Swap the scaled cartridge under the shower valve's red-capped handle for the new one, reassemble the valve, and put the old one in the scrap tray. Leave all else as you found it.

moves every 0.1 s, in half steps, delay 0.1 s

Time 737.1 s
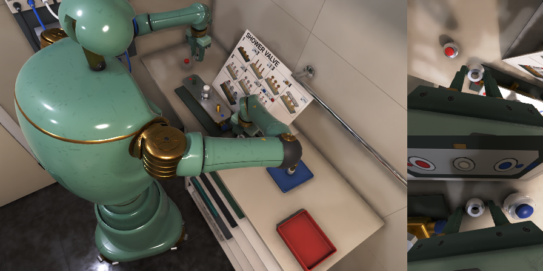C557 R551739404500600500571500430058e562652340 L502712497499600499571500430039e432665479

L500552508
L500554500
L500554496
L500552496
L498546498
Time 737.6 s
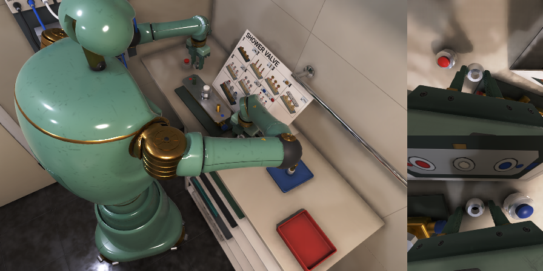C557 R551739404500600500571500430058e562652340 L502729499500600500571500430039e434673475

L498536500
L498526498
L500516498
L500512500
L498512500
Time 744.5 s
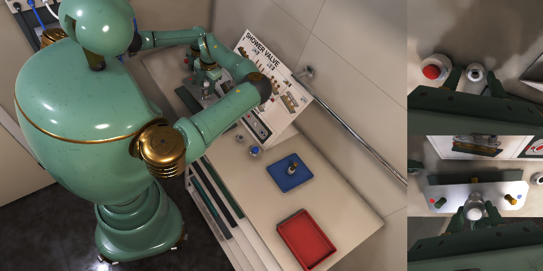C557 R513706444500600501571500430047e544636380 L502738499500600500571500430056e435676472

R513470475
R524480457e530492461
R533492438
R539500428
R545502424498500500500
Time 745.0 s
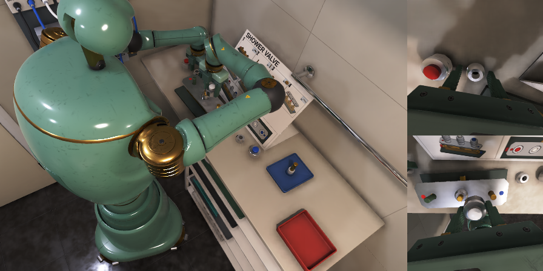C557 R520702431500600501571501430047e553633368 L502738499500600500571500430056e435675472

R547500424
R547500426
R547502426
R545502426
R545504424
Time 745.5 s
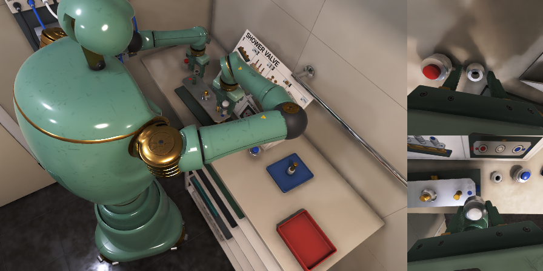C557 R533703411500600501571500430047e561632346 L502738499500600500571500430056e435675472

R543504424
R543504424
R543504424
R543508424
R541518430
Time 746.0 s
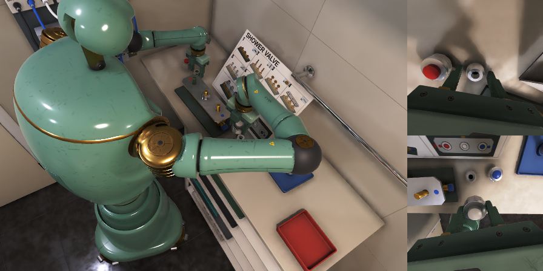C557 R545705390500600501571500430047e563633321 L502738499500600500571500430056e435675472

R535530436
R528542449
R522550461
R515556473
R509560484
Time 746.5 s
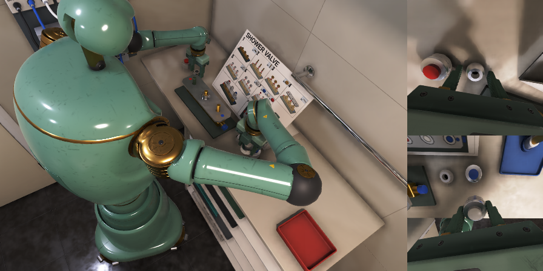C557 R552717377500600500571500430047e562638309 L502738499500600500571500430056e435675472

R504560492
R500558496
R500550498
R498538500
R498526500
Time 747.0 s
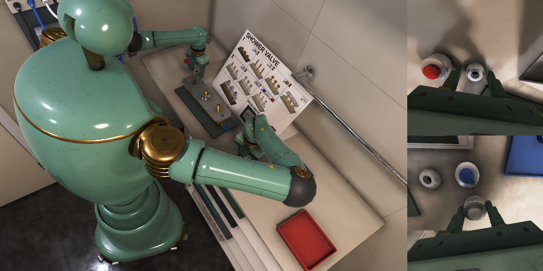C557 R553732376500600500571500430047e562645312 L502738499500600500571500430056e435675472

R500516500
R500512500
R500512500
R500512500
R498510498
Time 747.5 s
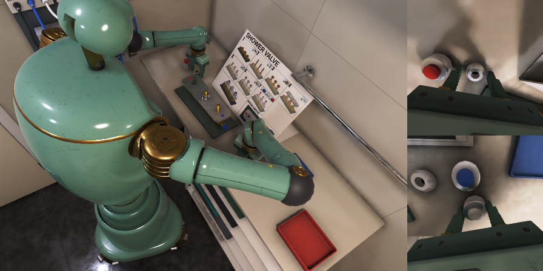C557 R553737376500600500571500430047e562647313 L502738499500600500571500430056e435675472

R498504498
hold
hold
R500502500500500500517
hold
hold
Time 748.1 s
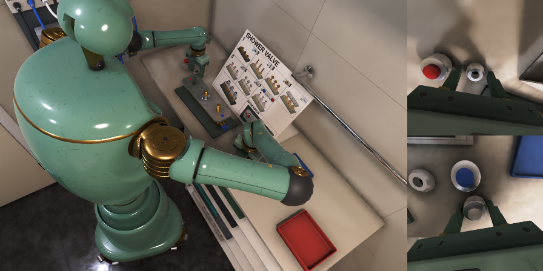C557 R553738376500600500571500430064e562647313 L502738499500600500571500430056e435675472

hold
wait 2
R500492498
R500484498
R500472498
R500458498
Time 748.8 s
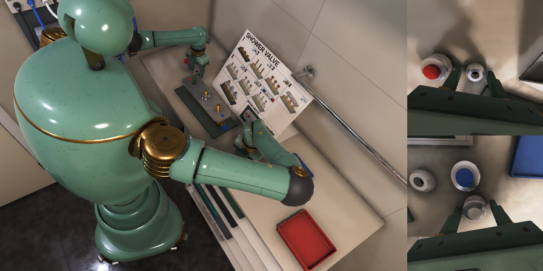C557 R553735376500600500571500430064e562645312 L502738499500600500571500430056e435675472

R500444500
R498434500
R494424506
R491418514
R483422531
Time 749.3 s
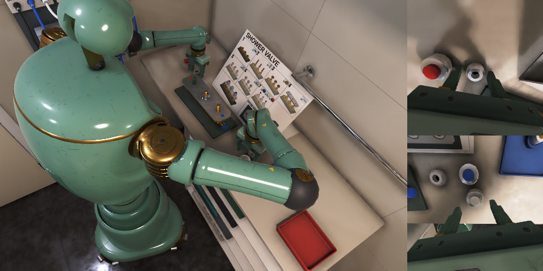C557 R552718377500600501571500430064e561638309 L502738499500600500571500430056e435675472

R476432547498500500503
R467450560
R461470566500500500495
R457484568
R455492568
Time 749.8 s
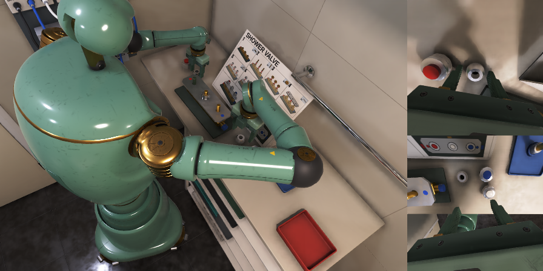C557 R544704392501600500571499430062e564633326 L502738499500600500571500430056e435675472

R453498570
R453498574
R453498574
R455496574502500502503
R457496576
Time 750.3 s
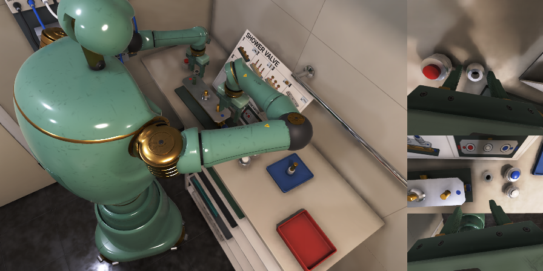C557 R533703410501600499571499430062e562633345 L502738499500600500571500430056e435675472

R457498576502500500494
R453498574
R451498570
R457496568
R463494564
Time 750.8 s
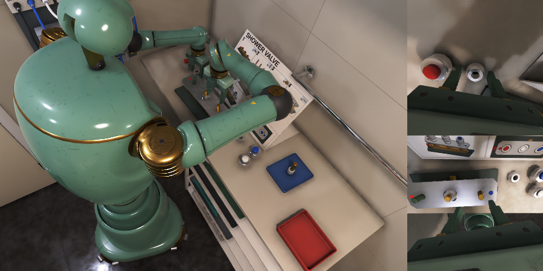C557 R519702432500600500571500430059e550634371 L502738499500600500571500430056e435675472

R472500549
R480510537502500500503
R489516523
R495520512500500500496
R496524506
